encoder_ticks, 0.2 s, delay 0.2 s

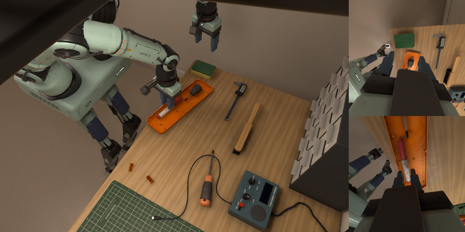R joints -14 43 19 106 -46 49 -12, 352 24 55, 0 0 -100, 97 -25 0, 22. L joints -34 18 -40 104 -19 55 81, 387 266 182, 3 14 -99, 97 -24 0, 66. Torso joints 330. Camera 661 -476 800, -28 50 -82, 87 48 0
1883,2536,2259,3254,1527,2602,1914,22,1661,2253,1588,3226,1828,2670,2972,66,330

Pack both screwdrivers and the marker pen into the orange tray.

1899,2520,2268,3246,1534,2615,1883,22,1660,2253,1588,3226,1827,2670,2973,66,330
